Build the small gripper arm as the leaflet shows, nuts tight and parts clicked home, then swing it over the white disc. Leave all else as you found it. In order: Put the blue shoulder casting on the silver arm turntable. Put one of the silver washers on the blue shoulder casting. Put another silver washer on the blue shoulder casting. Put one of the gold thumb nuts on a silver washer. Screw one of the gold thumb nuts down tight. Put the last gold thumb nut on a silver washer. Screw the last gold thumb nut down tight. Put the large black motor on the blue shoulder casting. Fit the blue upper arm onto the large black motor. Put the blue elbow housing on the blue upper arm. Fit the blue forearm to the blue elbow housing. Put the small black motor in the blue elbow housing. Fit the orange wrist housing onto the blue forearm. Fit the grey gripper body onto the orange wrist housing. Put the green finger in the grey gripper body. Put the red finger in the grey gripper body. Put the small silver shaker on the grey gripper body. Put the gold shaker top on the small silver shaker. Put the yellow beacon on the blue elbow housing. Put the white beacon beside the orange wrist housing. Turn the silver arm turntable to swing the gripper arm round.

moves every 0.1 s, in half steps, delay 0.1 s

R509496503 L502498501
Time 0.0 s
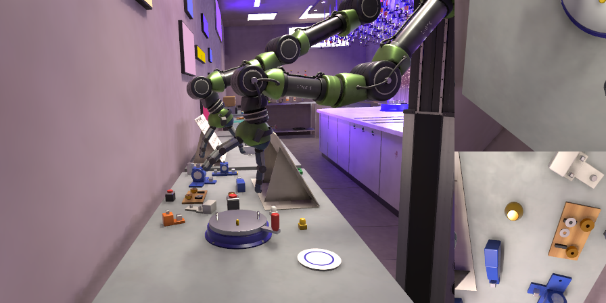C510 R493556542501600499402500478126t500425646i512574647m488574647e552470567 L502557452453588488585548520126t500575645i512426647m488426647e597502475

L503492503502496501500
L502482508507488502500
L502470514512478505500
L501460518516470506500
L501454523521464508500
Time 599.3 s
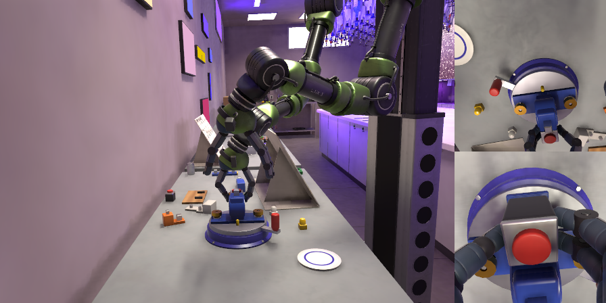C510 R503583494504600503600496496034t500475644i512525647m488525647e569505560 L503549438501600501404500529126t500575645i512426647m488426647e594511474

hold
hold
hold
hold
R501500504
R501498504
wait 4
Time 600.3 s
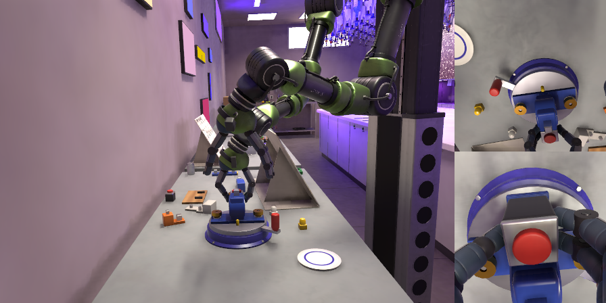C510 R503583494504600503600496496034t500475644i512525647m488525647e569505560 L503549438501600501404500529126t500575645i512426647m488426647e594511474

hold
hold
R501496502
R501494502
R501492502
R501490502t500525491i500475490m500475490
hold
R501490502
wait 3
R501494502t500513496i500487496m500487496
Rt500499500i500499500m500499500
R501486504t500498500i500501500m500501500
R502476506t500497500i500502500m500502500
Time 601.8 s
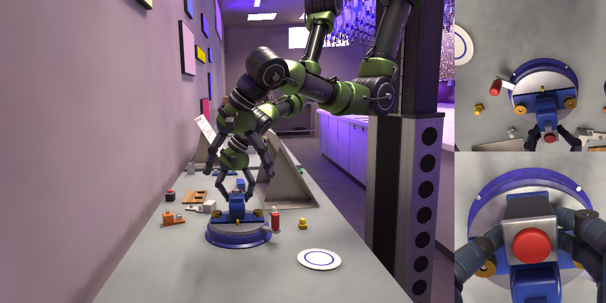C510 R503583494504600503600497496037t500473645i512527647m488526647e569505560 L503549438501600501404500529126t500575645i512426647m488426647e594511474

R502460508497500505500t500497500i500503500m500503500
R505452509496500507500t500494500i500507499m500507499
R505460509
hold
Rt500498500i500502500m500502500
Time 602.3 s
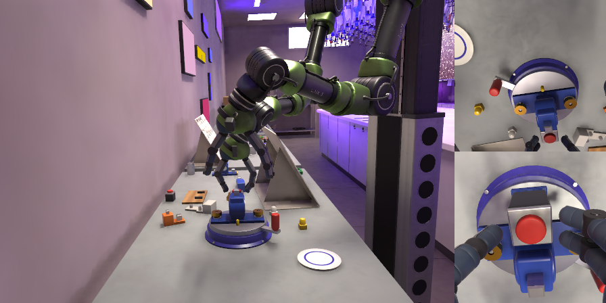C510 R503575495500600501600500496050t500467645i512533646m488533646e572507564 L503549438501600501404500529126t500575645i512426647m488426647e594511474

hold
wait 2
Rt500499501i500499500m500499500
R504486505t500504501i500495500m500495500
R504466513501502502500
R507454538501506502500t500505500i500495500m500495500
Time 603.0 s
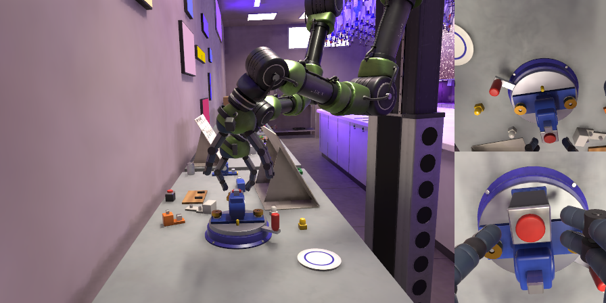C510 R504573496500600501600500496047t500468646i512532647m488531646e573508565 L503549438501600501404500529126t500575645i512426647m488426647e594511474

R512458574500514500500t500504499
R515468604500520500500t500510498i500492499m500493499
R516480621500524500500t500501500i500499500m500499500
R513486626500526500500t500498500
R511488626500526500500t500495501
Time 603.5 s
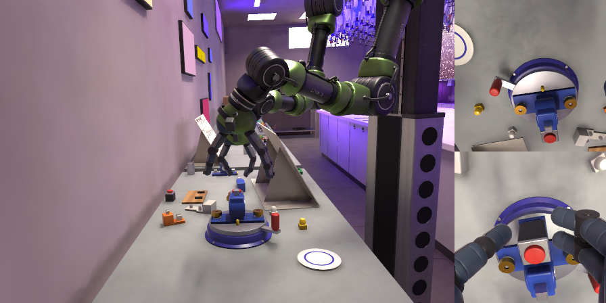C510 R506567512499600501599501485035t500474645i512526646m488527646e578513575 L503549438501600501404500529126t500575645i512426647m488426647e594511474

R507488627500526500500
R502488631499526498500
R499490634501528498500
R494492633501528498500
R490492634501530498500
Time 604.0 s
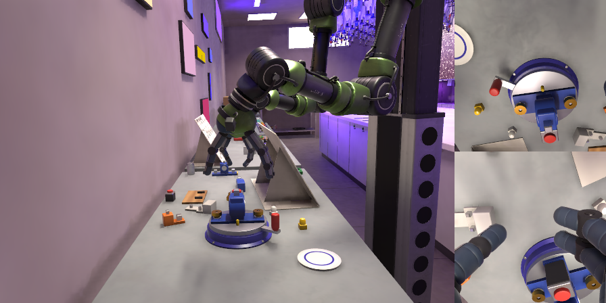C510 R506565541501600500593499464041t500470646i512528646m488528646e589517591 L503549438501600501404500529126t500575645i512426647m488426647e594511474

R487488636501530498500
R485488636502530499500
R484490634504528499500
R485494632503528497500
R489494629503530497500
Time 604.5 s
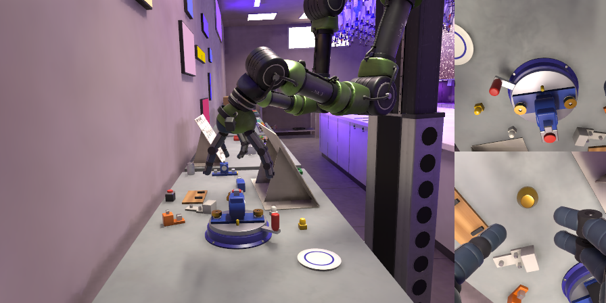C510 R503563566502600500585498448041t500470646i512528646m488528646e593518596 L503549438501600501404500529126t500575645i512426647m488426647e594511474

R490494626501530498500
R495498629501530498500
R498498630501530498500
R500498632502528499500
R504496630502528499500
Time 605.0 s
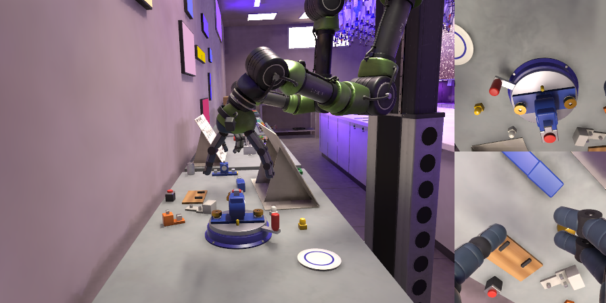C510 R501562592505600499572496431041t500470646i512528646m488528646e596518599 L503549438501600501404500529126t500575645i512426647m488426647e594511474

R507496627502530499500
R513496626502530499500
R520494628502530499500
R527490630502530499500
R535488629502530499500
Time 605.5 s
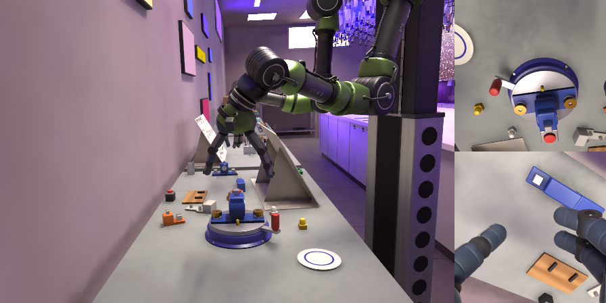C510 R504561621505600498554496416041t500470646i512528646m488528646e597518599 L503549438501600501404500529126t500575645i512426647m488426647e594511474

R543486623502532499500
R555486613502532501500
R569484603504532501500
R582480590505534503500
R595474578505534503500
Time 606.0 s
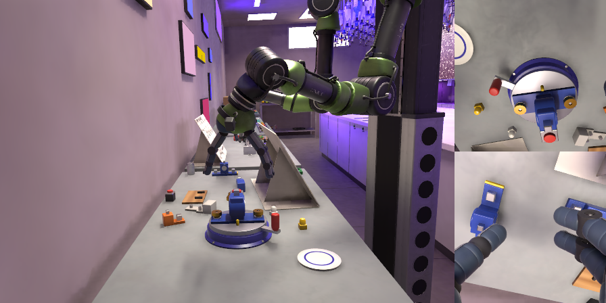C510 R514559642504600498536497407041t500470646i512528646m488528646e598518599 L503549438501600501404500529126t500575645i512426647m488426647e594511474

R606470566505536503500
R613476548503532503500
R612490525503530503500
R599506502502522501500
R578518487502516501500
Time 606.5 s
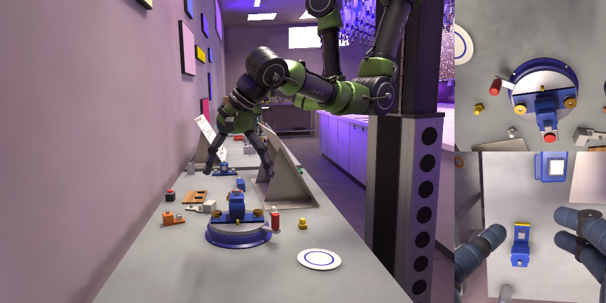C510 R537555653501600499512499401041t500470646i512528646m488528646e611517591 L503549438501600500404500529126t500575645i512426647m488426647e594511474

R552520484
R530516489
R513508496
hold
hold
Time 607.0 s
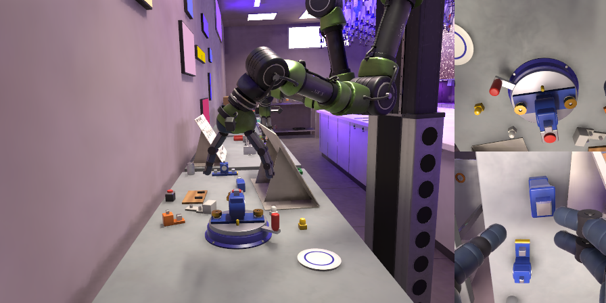C510 R543558650501600500509500400041t500470646i512528646m488528646e617516587 L503549438501600501404500529126t500575645i512426647m488426647e594511474

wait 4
R502500499
hold
R502500499
hold
hold
R503506497
R504512493
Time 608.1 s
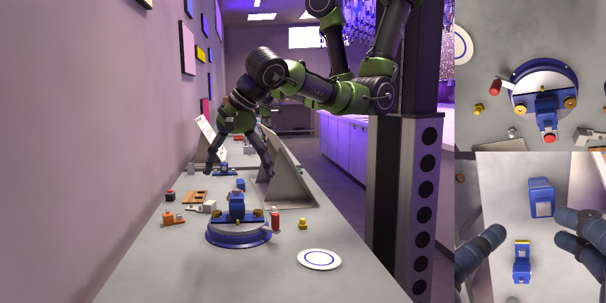C510 R543558650501600500509500400041t500470646i512528646m488528646e617515587 L503549438501600500404500529126t500575645i512426647m488426647e594511474

R506524486499500498500
R507532483
R506538484
R505540488
R504540493
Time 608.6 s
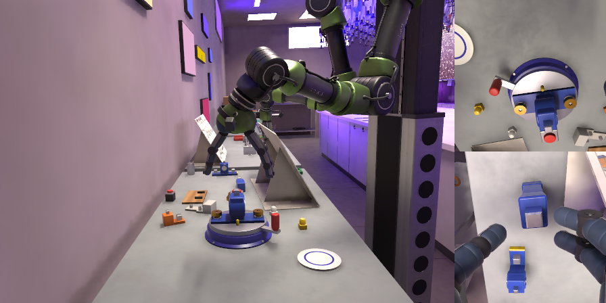C510 R544565647502600500509500400041t500470646i512528646m488528646e620515587 L503549438501600500404500529126t500575645i512426647m488426647e594511474

R503540497
R504538499
R504536501
R502530501
R502524501
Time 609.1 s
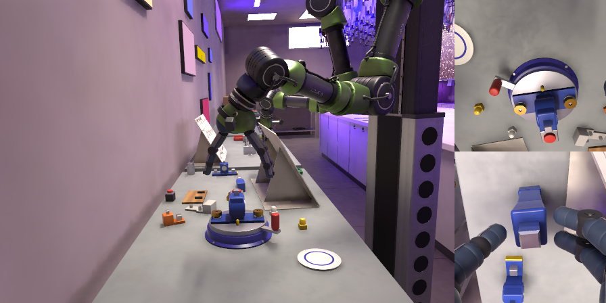C510 R544572647502600500509500400041t500470646i512528646m488528646e621515586 L503549438501600500404500529126t500575645i512426647m488426647e594511474

hold
R502508501
hold
hold
hold
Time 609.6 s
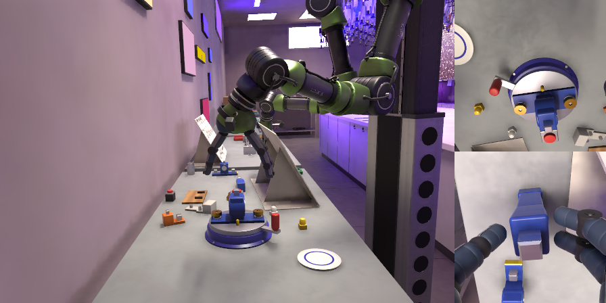C510 R544574647502600500509500400041t500470646i512528646m488528646e621515586 L503549438501600500404500529126t500575645i512426647m488426647e594511474

R500500500t500504500i500496500m500496500
R499500498t500505500i500495500
Rt500505500m500495500
Rt500505500i500495500m500495500
Rt500505500i500495500m500496500
Rt500505500i500495500m500496500
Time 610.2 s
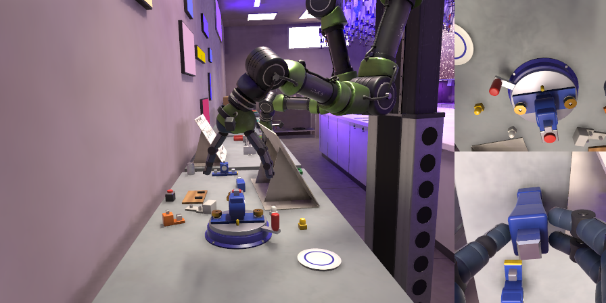C510 R544575646502600500509500400028t500477646i512522647m488522646e621515587 L503549438501600500404500529126t500575645i512426647m488426647e594511474

Rt500501500i500499500m500500501
Rt500511496i500492498m500492498
Rt500521491i500484494m500484494
Rt500528486i500478491m500478491
Ri500478491
R501498502i500477491m500478491
R501486504t500526488
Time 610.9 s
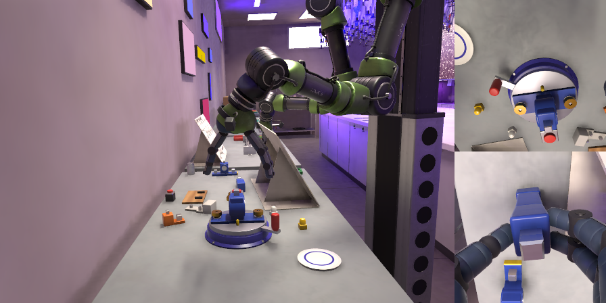C510 R544575646502600500509500400024t500480644i512521646m488521646e621515587 L503549438501600500404500529126t500575645i512426647m488426647e594511474

R500466506m500477491
R494440516
R487416527
R469416535499494498500
R440434537497486497500
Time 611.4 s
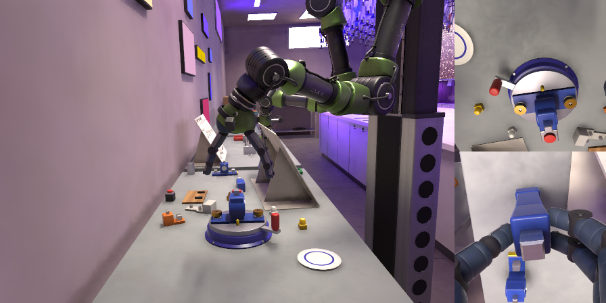C510 R543567648502600500509500400024t500480644i512521646m488521646e619515587 L503549438501600500404500529126t500575645i512426647m488426647e594511474

R414460526496478495500
R398476508494472495500
R394484482497470497500
R400486459497468497500
R408482438498468499500
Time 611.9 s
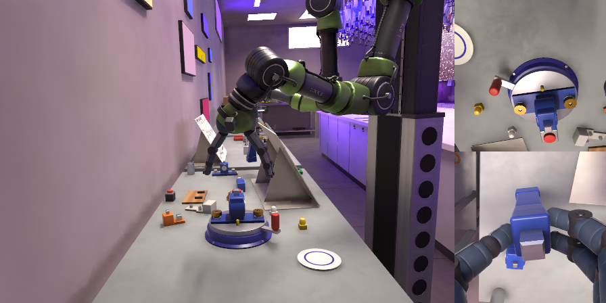C510 R527558652505600498523497403024t500480644i512521646m488521646e604518596 L503549438501600500404500529126t500575645i512426647m488426647e594511474

R418476420498468501500
R426474407498470501500
R436472400498470501500
R445474395498472501500
R458474396498472501500
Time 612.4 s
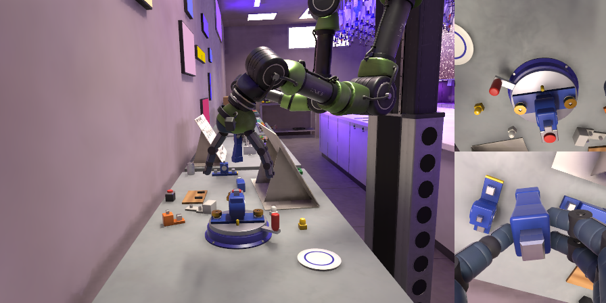C510 R508553634506600499546496411024t500480644i512521646m488521646e594518600 L503549438501600500404500529126t500575645i512426647m488426647e594511474

R468476395498474501500
R477476390499474502500t500525489
R482476386499474502500
R487478381499474502500
R493478381499476502500
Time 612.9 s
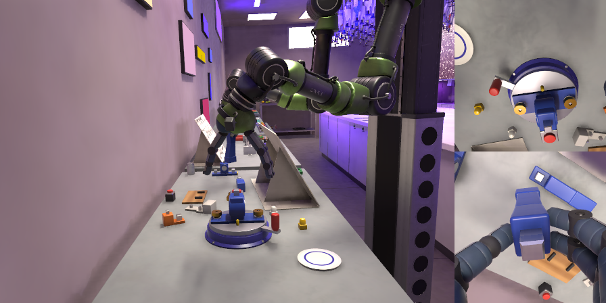C510 R501549612506600500562497421024t500480644i512521646m488521646e592518599 L503549438501600500404500529126t500575645i512426647m488426647e594511474

R502478382499476502500
R507478385498476501500
R508478387498476501500
R510480386499476502500
R512480386497474503500
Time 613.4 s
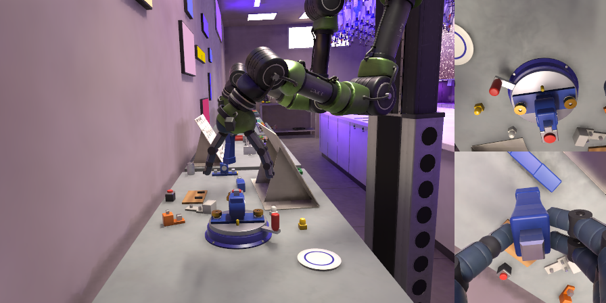C510 R501545588505600501574497433024t500480644i512521646m488521646e591518597 L503549438501600500404500529126t500575645i512426647m488426647e594511474

R517480384497474503500
R521480383497476503500
R521482383499476502500
R522484385499476502500
R520484385498476501500
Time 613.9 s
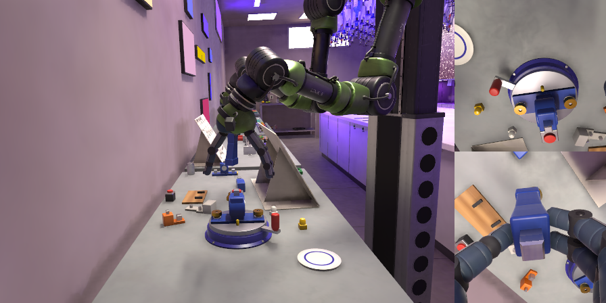C510 R504541564502600502585499447024t500480644i512521646m488521646e588517593 L503549438501600500404500529126t500575645i512426647m488426647e594511474

R521486381496476501500
R518486380498476501500
R514488379498476501500
R510488380498476501500
R507486383498476501500
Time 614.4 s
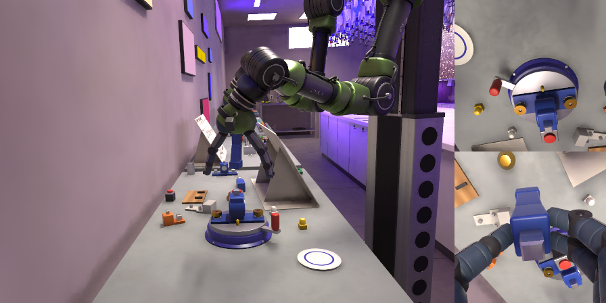C510 R507539541501600501592499461024t500480644i512521646m488521646e584516587 L503549438501600500404500529126t500575645i512426647m488426647e594511474

R505484384499476502500
R501482385499478502500
R494480385498478501500t500524490i500476490m500477490
R487478389500478500500
R484478390500480500500
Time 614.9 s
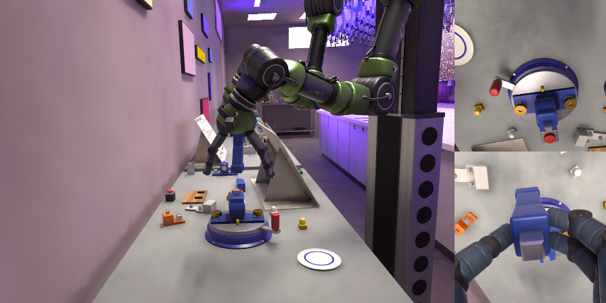C510 R506536515500600502598500478024t500480644i512521646m488521646e575511571 L503549438501600500404500529126t500575645i512426647m488426647e594511474

R484478392500480500500
R487480393498482501500
R488486399498484501500
R492492411498488501500
R495498426500492500500
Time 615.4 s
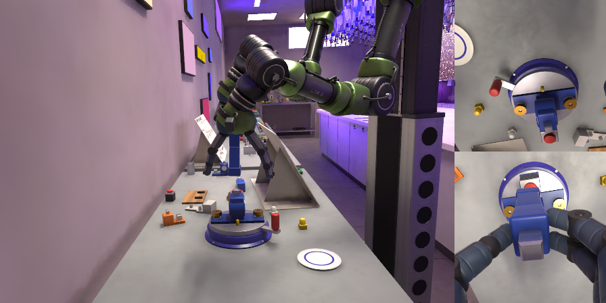C510 R503533494500600502600500490024t500480644i512520646m488520646e569504559 L503549438501600501404500529126t500575645i512426647m488426647e594511474

R497500449498494501500
hold
hold
hold
hold
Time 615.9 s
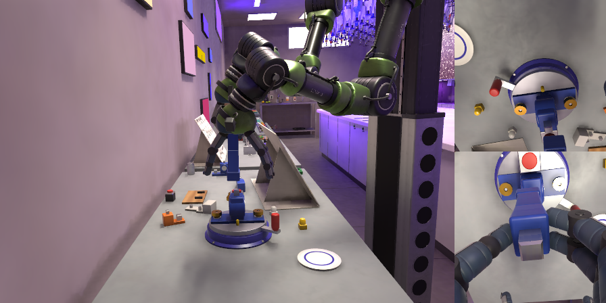C510 R502533483500600502600500495024t500480644i512520646m488520646e567499552 L503549438501600501404500529126t500575645i512426647m488426647e594511474

hold
R502498501
hold
R503502503
R505510503499500498500
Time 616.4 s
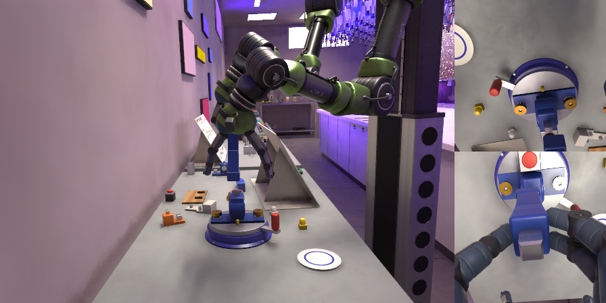C510 R502534483500600502600500495024t500480644i512520646m488520646e567499552 L503549438501600501404500529126t500575645i512426647m488426647e594511474

R507518504
R510522505501500496500
R508524506
R507524504
R505520503499500498500
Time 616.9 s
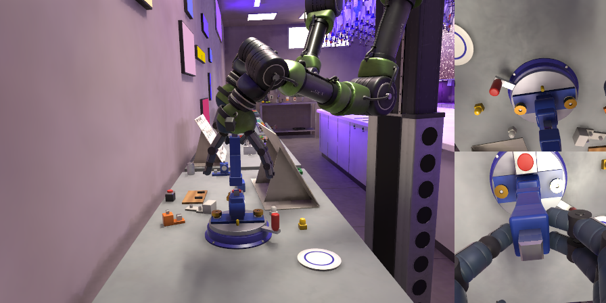C510 R503538484502600502600498495024t500480644i512520646m488520646e567500553 L503549438501600501404500529126t500575645i512426647m488426647e594511474

hold
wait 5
R501496504
hold
hold
R499498504
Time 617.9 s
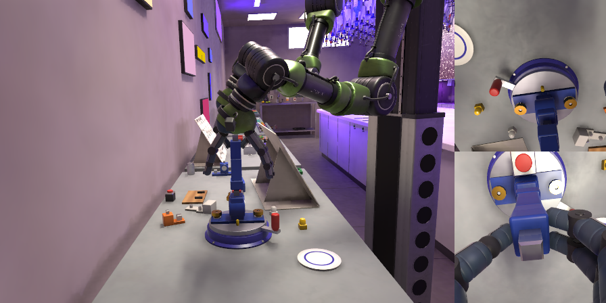C510 R503540484503600502600497495024t500480644i512520646m488520646e567500553 L503549438501600501404500529126t500575645i512426647m488426647e594511474

R499500504498498501500
R499504504
R499504504
R499504504
R499504504
R501506504
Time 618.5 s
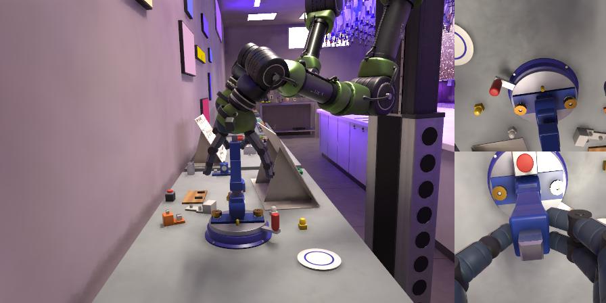C510 R503541484503600501600497495024t500480644i512520646m488520646e567500554 L503549438501600501404500529126t500575645i512426647m488426647e594511474

R501506502
R501506502
R501506504
R501504504
R503506503
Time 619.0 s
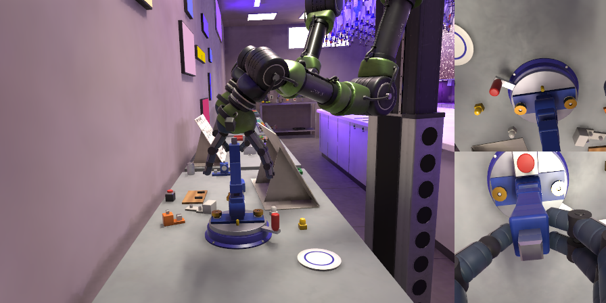C510 R503543484503600501600497496024t500480645i512520646m488520646e567501554 L503549438501600501404500529126t500575645i512426647m488426647e594511474

R502504501
R502504501
R501504502
R502506501
R502508501
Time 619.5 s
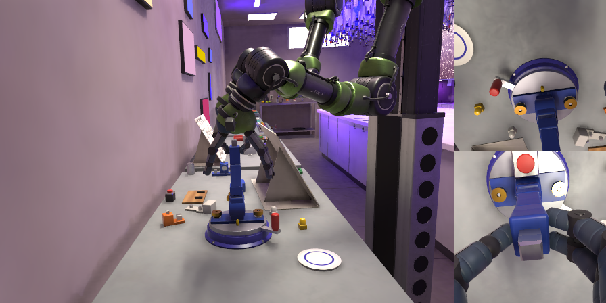C510 R503544484503600501600497496024t500480645i512520646m488520646e567501554 L503549438501600501404500529126t500575645i512426647m488426647e594511474

R503508503
R501506504
R501506504
hold
hold
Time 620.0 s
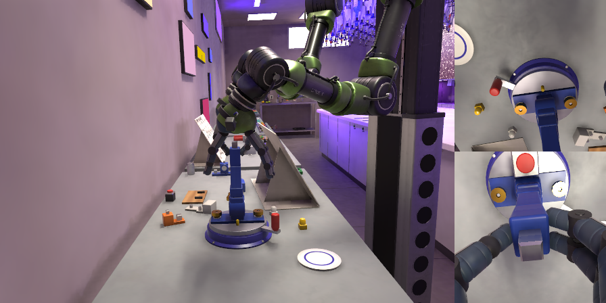C510 R503545484503600501600497496024t500480645i512520646m488520646e568501554 L503549438501600501404500529126t500575645i512426647m488426647e594511474

hold
R501502504
R501500504
R501498504
R501496504
R501494502
R501492502
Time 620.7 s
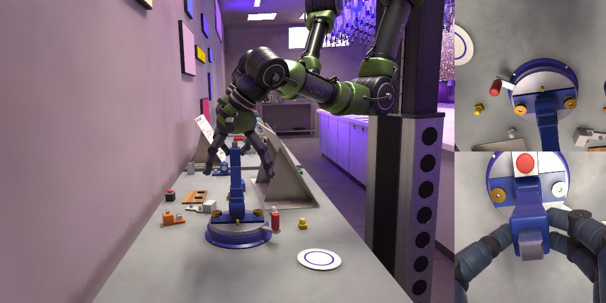C510 R503545484503600501600497495024t500480645i512520646m488520646e568501554 L503549438501600501404500529126t500575645i512426647m488426647e594511474

R501490502
Rt500524491i500476490m500477490
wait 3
R501496502t500512496i500487496m500488496
Rt500500499i500499500m500499500
R503486503t500498500i500501500m500501500
R503474503t500497500i500502500m500502500
R502454501501500502500t500497500i500503499m500503499
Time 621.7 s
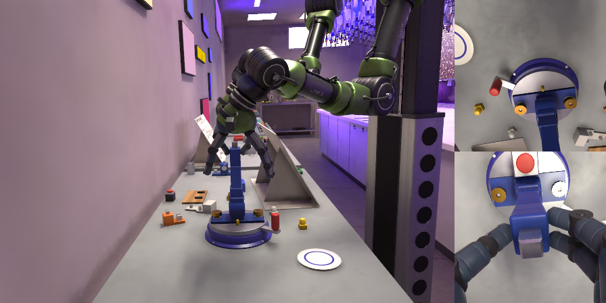C510 R503544484503600501600497495028t500477645i512522647m488522647e568501554 L503549438501600501404500529126t500575645i512426647m488426647e594511474

R502442501499500504500t500492500i500508500m500508500
R502452501t500486500i500514500m500514500
R503472503501500504500
hold
Rm500503500
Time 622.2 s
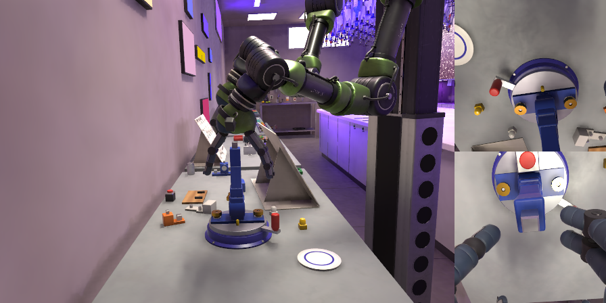C510 R503536484500600501600500495054t500464645i512535647m488535647e568500553 L503549438501600501404500529126t500575645i512426647m488426647e594511474

hold
hold
R502482514500506500500
R503470530500514500500
R500472554500528500500
R494490571499538498500
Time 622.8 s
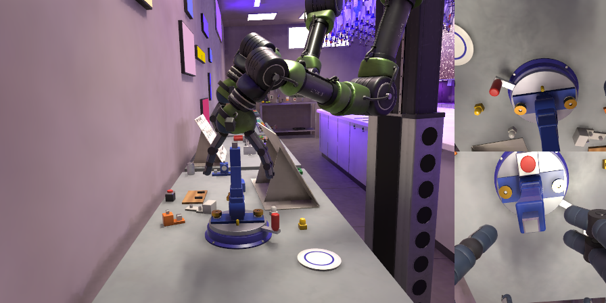C510 R503533486500600502600500491058t500462645i512537647m488537647e568500553 L503549438501600501404500529126t500575645i512426647m488426647e594511474

R484512578501546498500
R477530576501548498500
R471540569501550498500
R468546566502550499500
R468546566502550499500
